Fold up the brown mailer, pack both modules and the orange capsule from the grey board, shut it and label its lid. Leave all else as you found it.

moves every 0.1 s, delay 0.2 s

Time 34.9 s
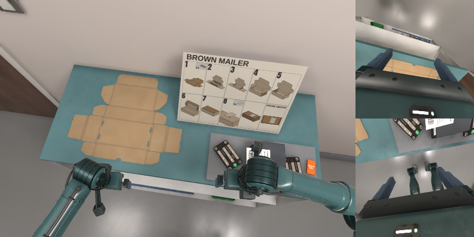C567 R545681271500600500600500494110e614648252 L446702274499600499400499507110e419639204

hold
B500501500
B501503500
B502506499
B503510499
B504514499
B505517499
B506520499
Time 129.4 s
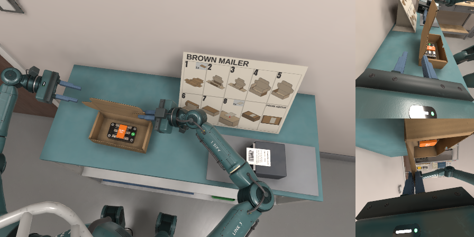C567 R464698336409537520484513402005e559684264 L413697355592537490484513402038e351688287

L500504476
L501504476500500500506
L505504479
L510503481
L516501485
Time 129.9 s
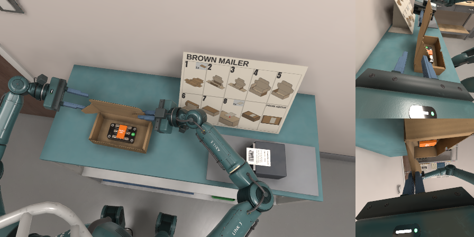C567 R464698335409537519485514402005e559684264 L416699345593537491485513402043e343692279

L521500490500501500491e501501500
L524500495
L524500498500500500482
L523499499
L522500498500502500474
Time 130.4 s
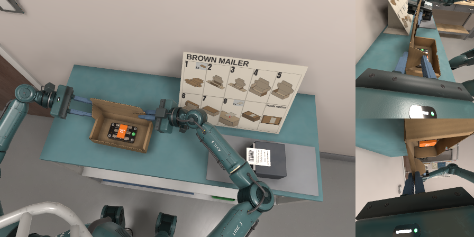C567 R466698336409537520484513402005e560684263 L424699341592537492486513402027e343693278

L519500498500503499500
L516500496
hold
hold
hold
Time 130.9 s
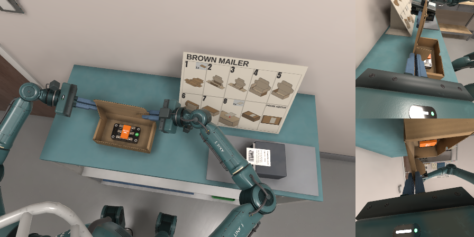C567 R468698336409537520484514402005e560684262 L426699343592538493487514402000e345693280

L512503495500503499520
L506506498500503499530
L488506501
L468506505499502500530
L456504508
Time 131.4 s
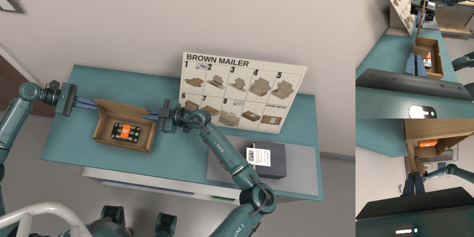C567 R467698336410537521482513402005e560684263 L426699343593537491485514402013e345693280

L456500508
L468499505501500500500
L479499504
L490500502
hold
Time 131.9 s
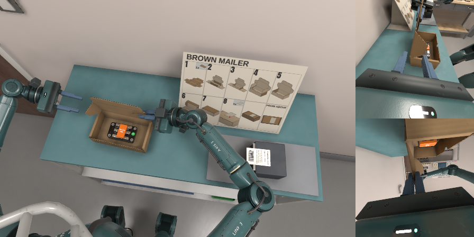C567 R464698336409537521483514402005e559684264 L407700345592537491484514402039e342691278

hold
hold
hold
L504497516500502500500
L508494532500504500500
L512493540500505500500
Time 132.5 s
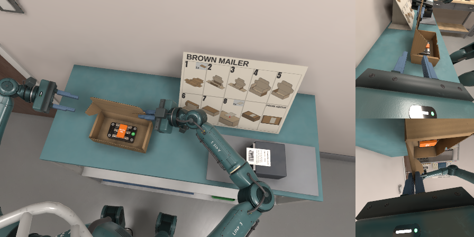C567 R464698336409537521483514402005e559684264 L406700348592537490483514402039e344690280

L520495526
L532497507500501500500
L526501491
L511502482e483511486
L498503477
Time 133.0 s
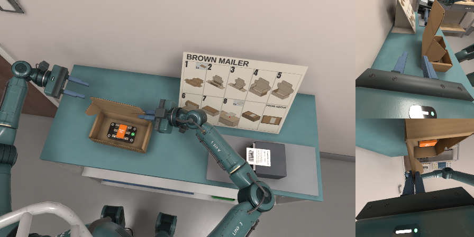C567 R464698336409537521483513402005e559684264 L417698356592537485479514403039e357686292

L497504476500500500505
L502503479
L508502481
L514501484
L518501488500500500491
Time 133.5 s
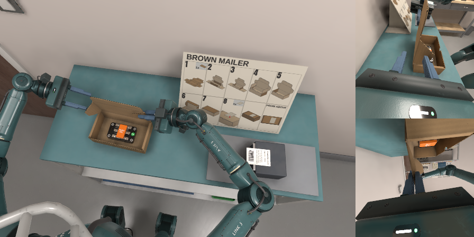C567 R464698336409537521483514402005e559684264 L419699345592537485479514403043e347691283

L522501493
L524500497500500500482
L521500499
L516499501500500500474
L510499502
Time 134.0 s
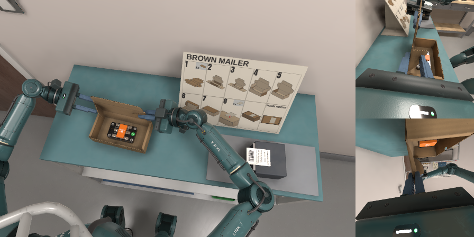C567 R465698336409537521483513402005e559684264 L428700343592537485479514403022e349693283

L505500503
L502500502
L502500502
L502500502500499500500
hold
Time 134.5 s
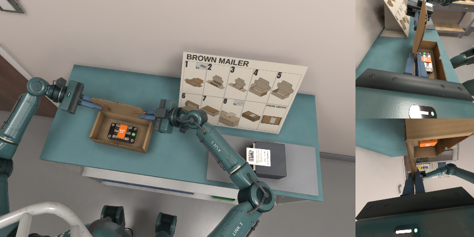C567 R465698336409537521483514402005e559684264 L431699343591537484478514403006e351693285

hold
R500501500500503500515
R504501500500505500525
R511501496
R518500492500502500520
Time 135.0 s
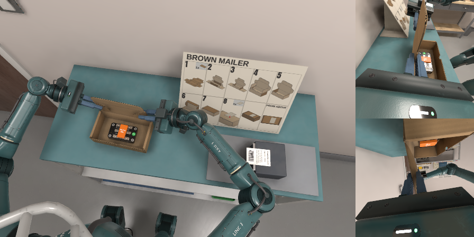C567 R465698336410537524480514403018e560684263 L431699344591537485478513403005e352693285

R528500490
R535497492500501498514 L499500500501500499500
R534482502500501489500 L499501497506500498500
R527465513499503479513 L498502493511499497500
R511457515504506472500 L497503492514499497500
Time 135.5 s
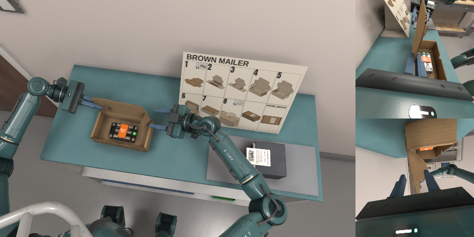C567 R481693334415545527478516404055e567680255 L431699343592537487478519404005e351694284

R497460511509508469500 L497503492513500497500
R486464507512509469500 L498502495509500498500
R479468508511509471500
R466479510506509475500e461454534
R453491512500509480500
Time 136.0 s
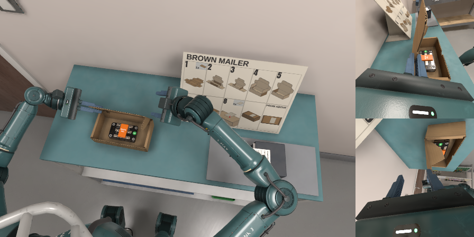C567 R478676339449573545479540411060e561655266 L430700340593536493480534408005e346697279

R446498512496508483500
R445500511496508484500
R444502511496508485500
R447505508497506487500
R464508496498503493500
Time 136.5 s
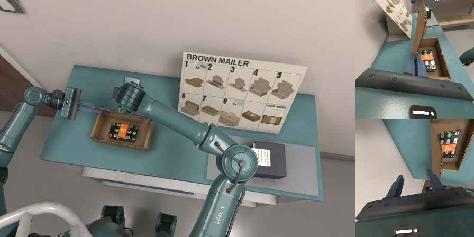C567 R452674344482586547480544412060e528638284 L430700340593536493480534408005e346696279

R483510483500501498500
R495512478
R495514480
R496518483499500500500
R496522487
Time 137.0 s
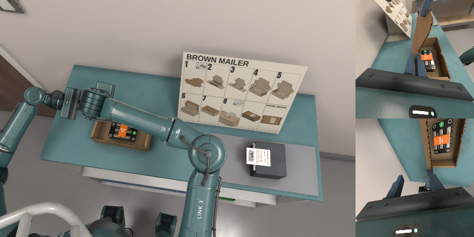C567 R441678338489587548480545413059e518637286 L430700340593536492479535409005e346697278

R497525492
R498525496
R499524501
R499522503500500500500 L500500501500499499500
R498519497505500499500 L499502497508499497500
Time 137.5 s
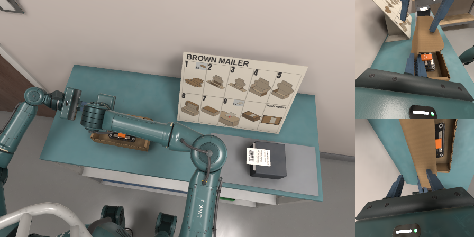C567 R441689335489587547480545413060e519641287 L430700340593536492479535409005e346697278

R496518489510500498500 L498505492517499495500
R496517485513499497500 L497508490522500494500e486510478
R496517486513499497500 L497509489523500494500e487511477
R497519489508500498500e494501501 L497510490523500495500
R497521491 L497511490522500495500
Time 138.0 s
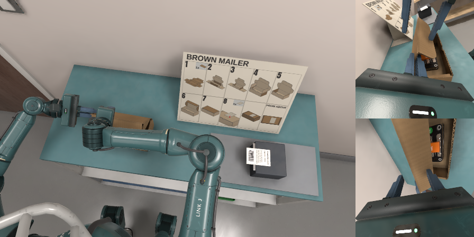C567 R439696329492579561482559421060e518642287 L429703336595530503483561423005e341701270

R498522493501500500500 L497512491522500495500
R498522494 L498513491522501495500
R499523496 L498514492522501494500
R499521498499500500505 L498513493520501495500
R499511496496500501500 L499509495512501497500
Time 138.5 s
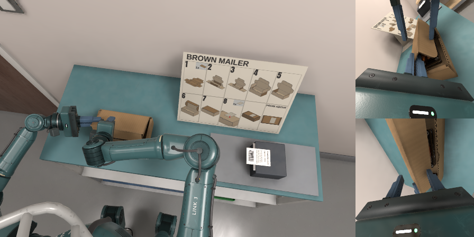C567 R438707325493577563482562423060e515645288 L428709331598516514491590458005e340710258

R498499493493500502500 L499504498504501498500
R497495489489500503500
R497498486487500503500
R497507490486500503500
R498513495486500503500
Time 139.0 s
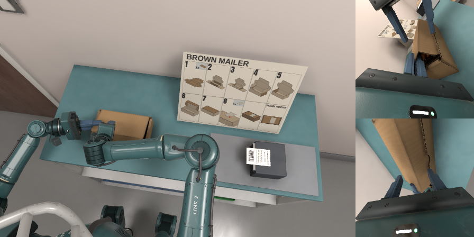C567 R437708320490585552481549415065e517647288 L428711330598514515492594466005e342713255

R500510499491500502500
R500504500
hold
hold
L500499500499500500514
L498498500499500500513
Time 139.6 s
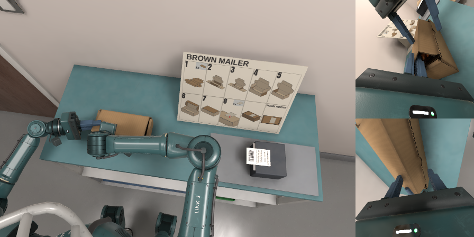C567 R437711319488591541479538410065e518650289 L428711330598514515492594466005e342713255

L484495498
L468492496499500499506
R500505499 L456489496
R500510499 L453488498
R500513499 L459487504
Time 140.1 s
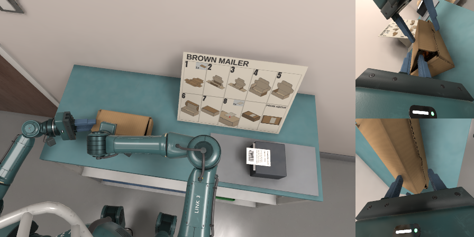C567 R437711319488590541480538410066e518650289 L419709329598514515492593465020e337709251

R500513500 L469488508e491487502
R500513501 L483492507
R500512501
R500512500 L500500501
R500511500499499501500
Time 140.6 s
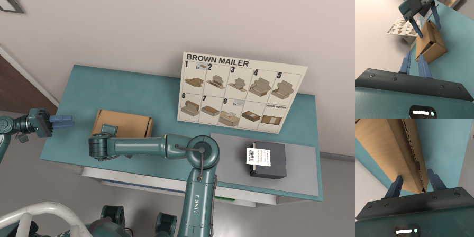C567 R437716319488590541480538410065e517653289 L403703331598514515492593465020e332704250

R500508500
hold
hold
hold
hold
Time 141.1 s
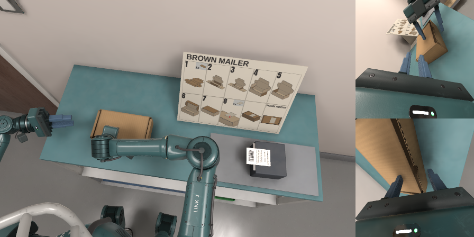C567 R437719319487590541480538410066e518655289 L403703331598514515492593465020e332704250

L500501501
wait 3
R507484499499500500464 L497491501
R516466497 L495481501
R528458494 L494474501
R536465490e535479486 L495477500
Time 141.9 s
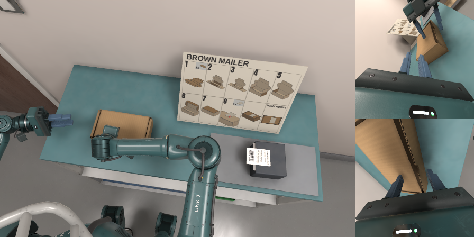C567 R440712319487590541480538410054e521651288 L402700331598514515492593464020e331703251

R541469491e540480482 L497486501
R541470491
R541470490 L500499500
R538473490
R525482494
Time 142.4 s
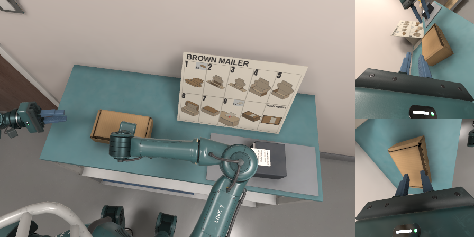C567 R462694313487590541480538410030e541642279 L401693331598514515492593464020e330700252

hold
hold
hold
hold
B496504500
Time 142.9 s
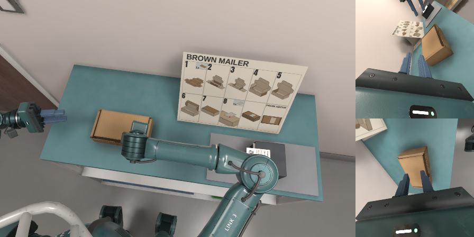C567 R466691313487591540480538409030e547640275 L401693331598514515492593464020e330700252

B489511500
B480520500
B474527501
B470531501
B468533500
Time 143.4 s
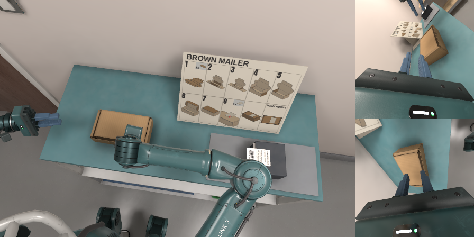C567 R458691307487591540480537409030e539640269 L393693325598514515492593464020e322700246

B468532500
B471529500
B476524501
B483517500
B491509500
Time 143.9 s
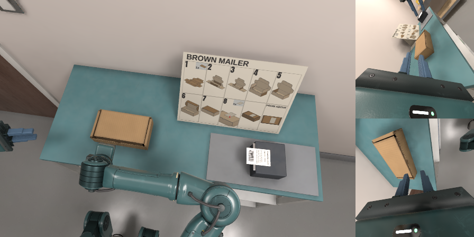C567 R439691292487591540480538409030e522640256 L374693311598514515493593465020e305700232

hold
hold
hold
hold
hold
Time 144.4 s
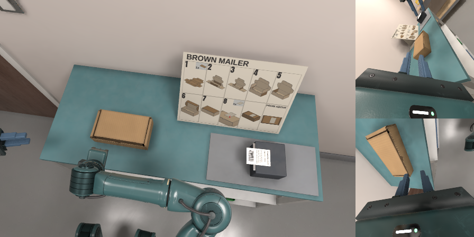C567 R438691291487591540480538409030e519640254 L373693310598514515492593464020e302700230

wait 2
R499500500
R498500500500500502500
R496501500499499504500
R494501500498498505500
R492501500498498507500e503513501
R490501500498498509500e505518501
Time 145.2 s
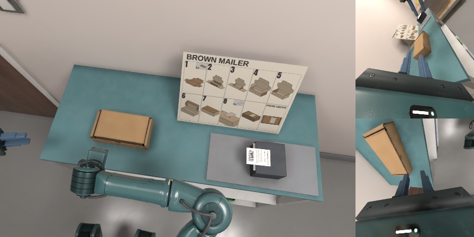C567 R436691291482591538480535408030e520642254 L373693310598514515492593464020e302700230

R489501501498498511500e506520500
R488500502498499512500e508522499
R488499502498499514500e507524498
R488498503498499516500e509526496
R489497505498499517500e509528495
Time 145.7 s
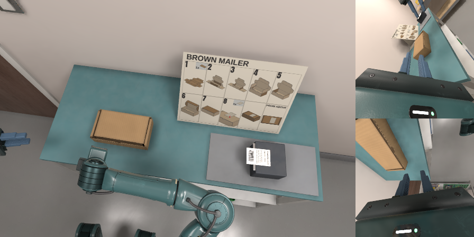C567 R430691292461586534475526407030e523652254 L373693310598514515492593464020e302701230

R491496507499500518500e510530493 Le500500500
R494495509499501519500e511530490
R498494511500502519500e510534488
R502493514500503520500e511534485
R507493516501505520500e511534482
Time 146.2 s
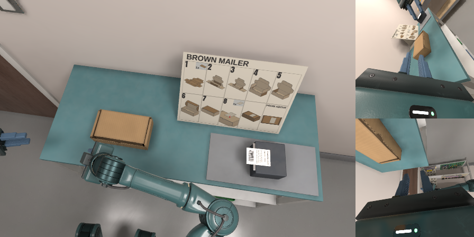C567 R427688296436570533468514406030e528668250 L373693310598514515492593465020e302701230

R513493518502507520500e511534479
R519494520503508520500e510534476
R526496522504510519500e511532472
R533498523504512518500e511529470
R540500522505513516500e511527467
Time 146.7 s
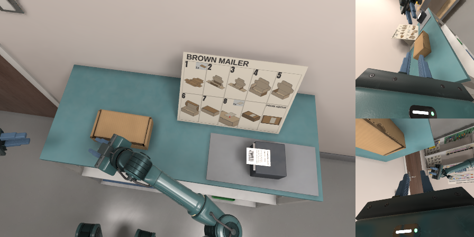C567 R436685306421542545451503413030e534685238 L373693310598514515492593464020e302700230

R547504521505515514500e510524465
R553506520506516512500e510521463
R558508518507517510500e509518461
R561509514507518508500e509514461
R565511509508519506500e509509460
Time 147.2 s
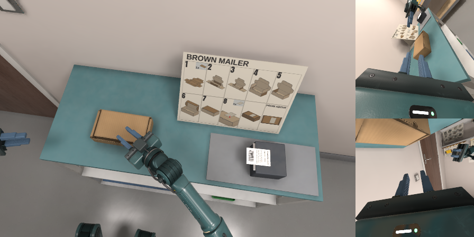C567 R459687316428521567432498427030e540697220 L373693310598514515492593464020e302701230

R567511505508518503500e508506460
R565510500509517498500e506504462
R560509495509516492500e504503465
R554509491509514487500e502503467
R550508488508512482500e499504469
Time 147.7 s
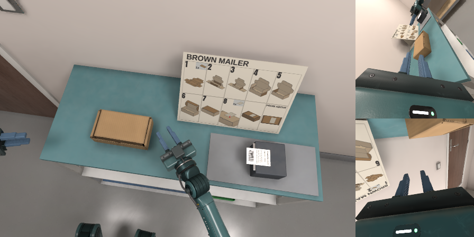C567 R492693318453508588412506452030e544700200 L373694310598514515492593464020e302701230

R548508485507511478500e497504471
R546507483506510476500e497503471
R545505482504510475500e497501471
R544504481503510475500e497499472
R542503480502509475500e497497473
